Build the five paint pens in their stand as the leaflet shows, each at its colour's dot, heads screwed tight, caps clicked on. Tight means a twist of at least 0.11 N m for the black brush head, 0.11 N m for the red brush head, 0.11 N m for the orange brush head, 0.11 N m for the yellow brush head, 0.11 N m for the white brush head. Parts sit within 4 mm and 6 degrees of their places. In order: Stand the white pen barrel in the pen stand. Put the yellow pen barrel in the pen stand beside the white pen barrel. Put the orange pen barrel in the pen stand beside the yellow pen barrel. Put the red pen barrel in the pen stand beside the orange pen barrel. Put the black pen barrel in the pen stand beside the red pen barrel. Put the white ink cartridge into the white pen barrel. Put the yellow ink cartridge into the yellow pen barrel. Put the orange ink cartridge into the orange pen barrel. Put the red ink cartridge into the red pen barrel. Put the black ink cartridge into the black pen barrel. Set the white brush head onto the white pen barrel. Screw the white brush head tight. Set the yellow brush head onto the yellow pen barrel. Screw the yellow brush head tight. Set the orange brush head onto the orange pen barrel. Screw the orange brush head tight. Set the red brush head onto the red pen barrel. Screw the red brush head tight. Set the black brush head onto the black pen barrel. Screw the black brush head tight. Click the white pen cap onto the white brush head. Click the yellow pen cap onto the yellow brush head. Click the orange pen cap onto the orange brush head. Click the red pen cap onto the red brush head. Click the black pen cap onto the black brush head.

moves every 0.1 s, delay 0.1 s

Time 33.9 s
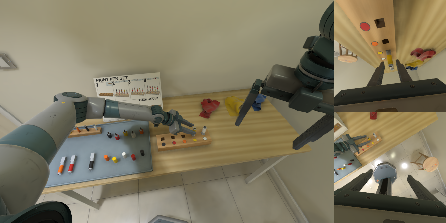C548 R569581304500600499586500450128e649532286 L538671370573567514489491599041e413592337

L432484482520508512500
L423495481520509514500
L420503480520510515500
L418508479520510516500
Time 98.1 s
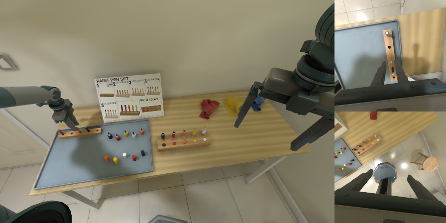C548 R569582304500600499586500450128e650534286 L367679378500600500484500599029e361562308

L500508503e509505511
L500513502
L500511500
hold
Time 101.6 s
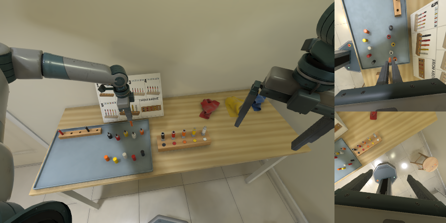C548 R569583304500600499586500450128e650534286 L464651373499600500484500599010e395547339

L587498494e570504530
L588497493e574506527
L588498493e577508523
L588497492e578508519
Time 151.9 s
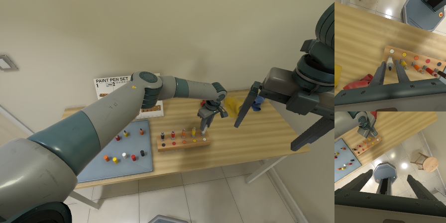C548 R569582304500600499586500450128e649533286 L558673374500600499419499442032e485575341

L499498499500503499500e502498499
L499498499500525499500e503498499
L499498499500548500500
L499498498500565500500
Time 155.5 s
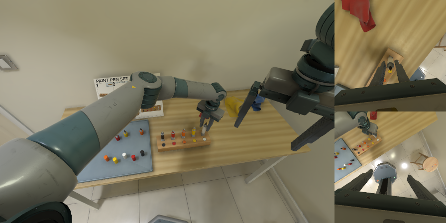C548 R569582304500600499586500450128e649533286 L558673374500600500586500449033e484575342

L499499498500424500500
L498499499500423500500e504502498
L498499499500423500500
L498498499500423500500
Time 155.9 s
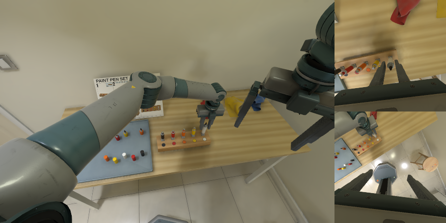C548 R569582304500600499586500450128e649533286 L557673374500600500596500529033e484575342

L499498499500423500500e505501498
L499499499500423500500
L499499499500423500500
L499499498500422500500e505501498
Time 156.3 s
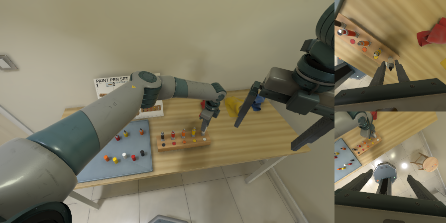C548 R569582304500600499586500450128e649533286 L558673374500600500541500591033e484575342

L498499499500422500500
L498499499500422500500
L498499499500423500500e504501498
L499499499500423500500
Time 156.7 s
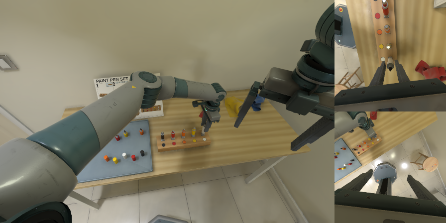C548 R569582304500600499586500450128e649533286 L557673374500600500449500586033e484575342

L499498499500423500500
L500498499500423500500e506501498
L499499499500422500500
L499499499500422500500
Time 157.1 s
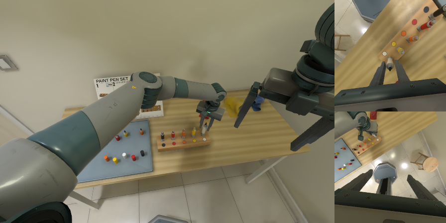C548 R569582304500600499586500450128e649533286 L558673374500600499404500529033e485575342

L499499498500424500500e504502498
L499499498500432500500
L499498499500443500500
L499498499500462500500
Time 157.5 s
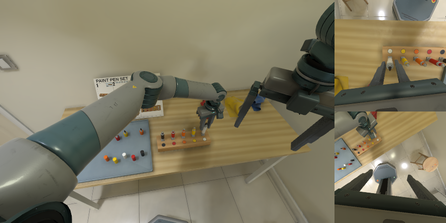C548 R569582304500600499586500450128e649533286 L558673374500600499411500454033e485575341

L499499499500479500484
L498499499500493500500
L498499499500503499500
L498499498500525499500e501500499
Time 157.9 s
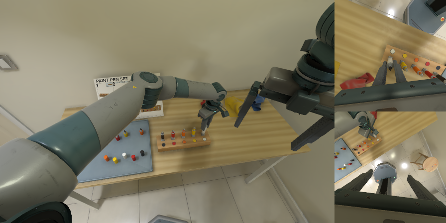C548 R569582304500600500586500450128e649533286 L558673374500600499419500442023e485575341

L498499498500547500494
L498499498500565500500
L499499498500573500500e505502498
L499499498500576500500
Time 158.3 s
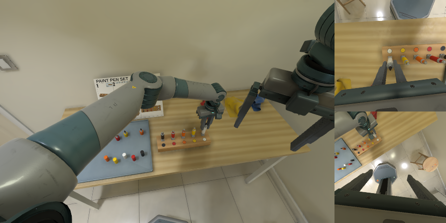C548 R569583304500600499586500450128e649533286 L558673374500600500400500506023e484575341

L499499498500577500500
L498499498500577500500e505502499
L498499498499577500500
L498499498499577500500
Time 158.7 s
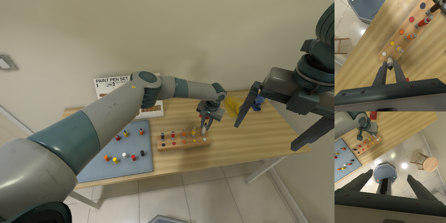C548 R569582304500600499586500450128e649533286 L558673374500600500438500578023e484575342

L498499498500577501500e505503497
L498499498500578501500
L498499498500578501500e505501497
L498499499499578501500
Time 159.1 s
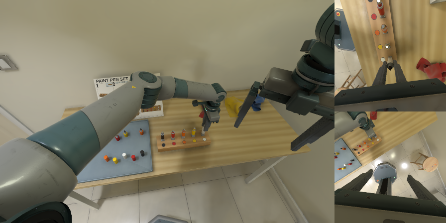C548 R569583304500600499586500450128e649533286 L558673374500600501508500600023e484575341

L497499499499577500500
L497499499499577500500e504502498
L497499499500577500500
L498499499500578500500
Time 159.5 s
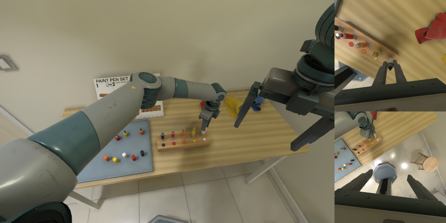C548 R569582304500600499586500450128e649533286 L558673374500600500580500560023e484575342

L498499499500578501500e506502497
L498499499500575501500
L498499498500567501500
L498499498500554500500
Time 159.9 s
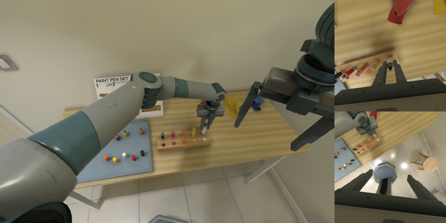C548 R569582304500600500586500450128e649533286 L558673374500600500599500484023e484575341

L498499498500535500500
L498499499500519500500
hold
hold
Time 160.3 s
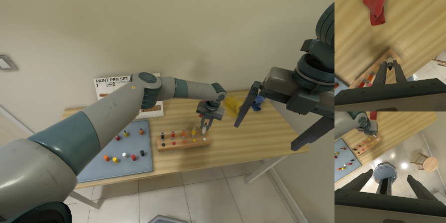C548 R569582304500600500586500450128e649533286 L558673374500600500589500455024e484576341

L498499499500502500493
L498499499500501500504
hold
hold
L498499498500501500520
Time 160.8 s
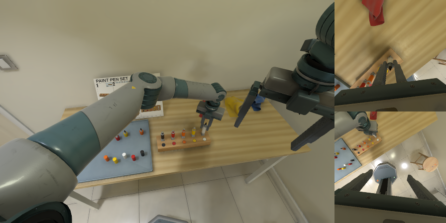C548 R569582304500600499586500450128e649533286 L558673374500600500589500455024e484576341

hold
hold
L499498499
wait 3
L499499499
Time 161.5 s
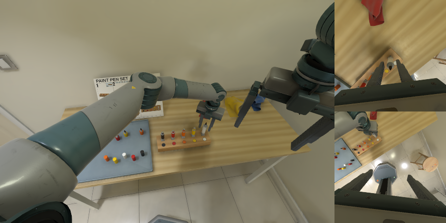C548 R569582304500600499586500450128e649533286 L558673374500600500589500454044e484576341

hold
L499491499e502493500
L499478499
L497460499501492500500
L493446499500480500500
L483437500500467500500e475458515
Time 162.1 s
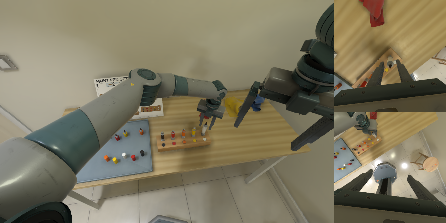C548 R569582304500600499586500450128e649533286 L558666374500600501591500458044e481569344

L470435499500459500500
L453446501500455500500
L438463502499453500500
L427485502499452500500e433484513
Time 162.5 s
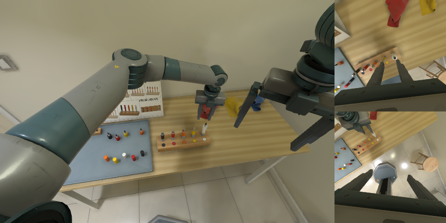C548 R569583304500600499586500450128e649533286 L545646374500600501600500506044e466556350

L422503502499451500500e429493508
L419516500499451500500e428501504
L416521500499451500500e427506500
L416524499499451500500e431508497
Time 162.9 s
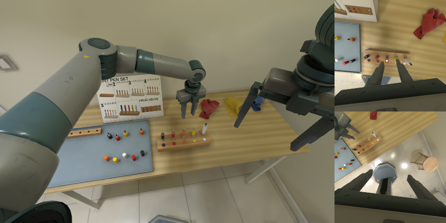C548 R569583304500600499586500450128e649534286 L524648375500600501586499551044e443555352

L417525499499451500500
L420526499499451500500
L422528499499452500500
L423529500499452501500e443514484
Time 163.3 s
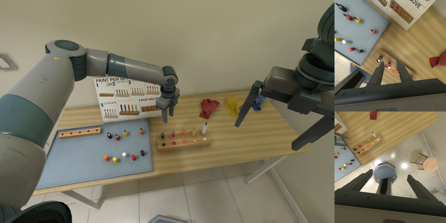C548 R569582304500600500586500450128e649533286 L499655375500600500547500588044e421556349

L423530501500452501500e444514481
L423529502500451501500e446512479
L422528503500451500500e448515477
L424526503500451500500e451512476
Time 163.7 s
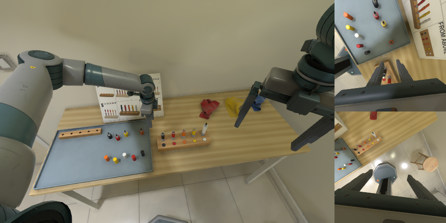C548 R569582304500600499586500450128e649533286 L474666376500600500496500600044e403561342

L426527502500452500500
L429527501500453500500
L432528500500455501500
L442527499500460501500
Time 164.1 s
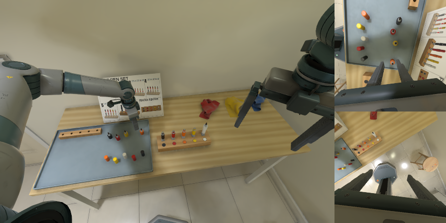C548 R569582304500600499586500450128e650533286 L449676377500600499441500580044e389565334

L457526499500468501500
L473520500500478500500
hold
hold
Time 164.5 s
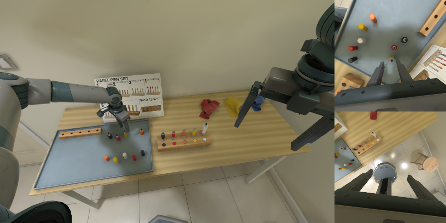C548 R569582304500600499586500450128e650533286 L438682377500600499421501561044e384569329

L499501499
hold
hold
hold
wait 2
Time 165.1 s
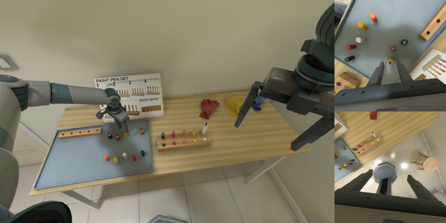C548 R569582304500600499586500450128e650533286 L437683377500600499419501559044e384570329

L502499499
L503499499
hold
hold
hold
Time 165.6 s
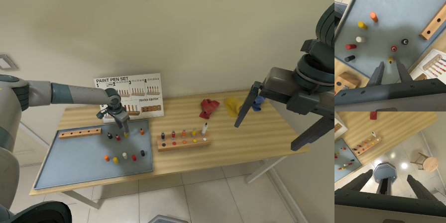C548 R569582304500600499586500450128e650533286 L438683377500600499419501559044e384570330

L502499500
L503502502
L503509503e510504506
L501518502
L501525500
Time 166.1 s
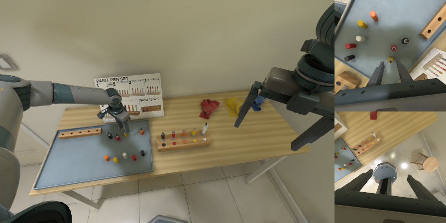C548 R569582304500600499586500450128e650533286 L439686378500600499419501559044e386571331

L501530498
L501529498
L500524499
L500515500
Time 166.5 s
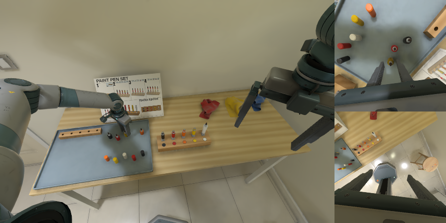C548 R569582304500600499586500450128e650533286 L439695378500600499419501559044e389576331

hold
L500502499
hold
hold
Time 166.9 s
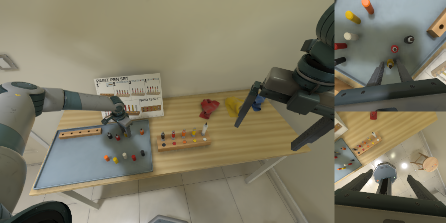C548 R569582304500600499586500450128e650533286 L439697378500600499419501559044e390578331

L500501497
L499502496500500500460
L499502496500500500460
L499500498501500500460
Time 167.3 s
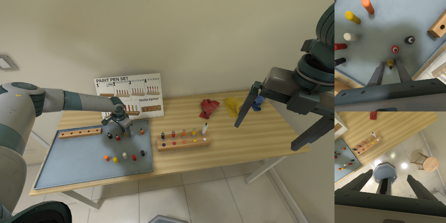C548 R569582304500600499586500450128e650533286 L439698377500600499419501559023e390578331

L500499498501500500490
L500499499500500500490
L500499499500500500490
hold
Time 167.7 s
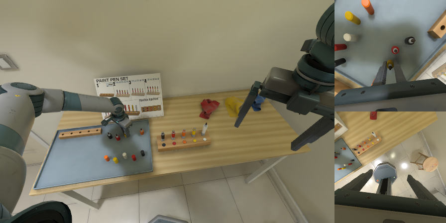C548 R569582304500600499586500450128e650533286 L438698377500600499419500559023e390578331

hold
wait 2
L502488499500496500500
L506475499500491500500
L519462498500483500500e501481506
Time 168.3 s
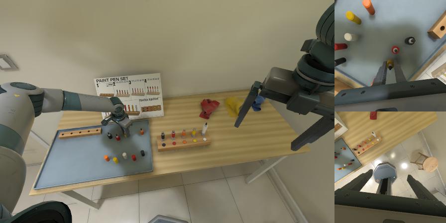C548 R569582304500600499586500450128e650533286 L439695377500600500417500556023e389577331

L533455497500476500500e508479511
L550455496500470500500e520482517
L561459495499467500500
L568465494499466500500
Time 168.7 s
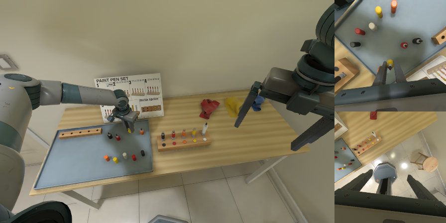C548 R569582304500600499586500450128e650533286 L452682377500600500404500529023e392571335

L572470494500466500500
L574473494500465500500e549498524
L576474496500465500500e555498524
L577474496500465500500e557497522
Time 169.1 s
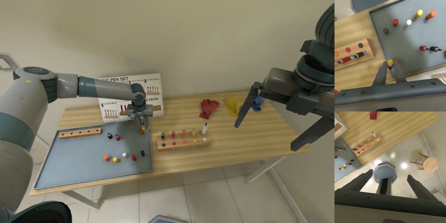C548 R569582304500600499586500450128e650533286 L478672376500600499401500487023e406569342

L578474495500465500500e561499520
L578475494500465500500e562499517
L578476493500465499500e565499515
L578477494501465499500
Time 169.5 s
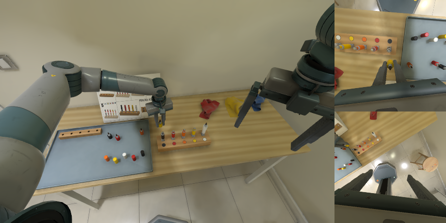C548 R569582304500600499586500450128e649533286 L500666375500600499411499455023e425569348

L579478493501465499500
L578480493501465499500
L577484493500465499500e572502501
L572494493500467500500e573505497
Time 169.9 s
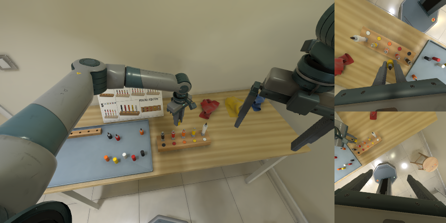C548 R569582304500600499586500450128e649533286 L525659373500600499435500424023e446569350

L565504494500470500500
L548516495501476499500
L530522497501482499500
L514519498501489499500
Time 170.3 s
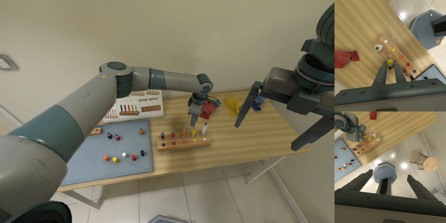C548 R569582304500600500586500450128e648533286 L543664372500600499461499408023e463572348

hold
L500504500
hold
hold
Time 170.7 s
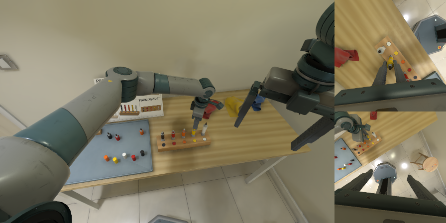C548 R569582304500600499586500450128e649533286 L544666372501600500464500407023e465574347

hold
hold
hold
L497499499500499500500
hold
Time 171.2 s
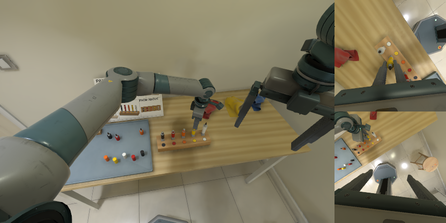C548 R569582304500600499586500450128e649533286 L544666372501600500464500407023e465574347

L497499499
hold
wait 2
L496500498
L494501497
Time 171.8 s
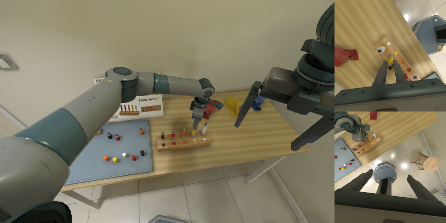C548 R569582304500600499586500450128e649533286 L543666372501600500464500407023e465575347

L494504497
L496506498
L498512499
L499515500
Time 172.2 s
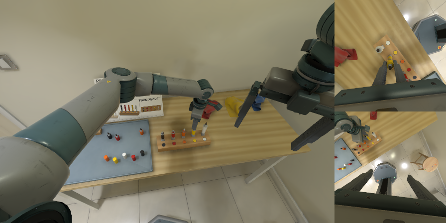C548 R569582304500600499586500450128e649533286 L542668372501600500464500407023e464576347

L499513500
hold
hold
hold
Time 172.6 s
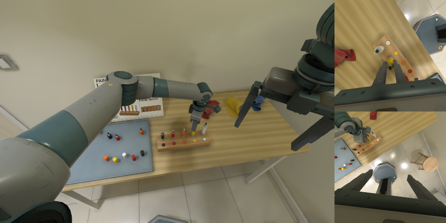C548 R569582304500600499586500450128e649533286 L542671372501600500464500407023e464578346

L498500499500524500500e505496500
L497500499500548500500
L497500498500566500500
L497500498501573501500
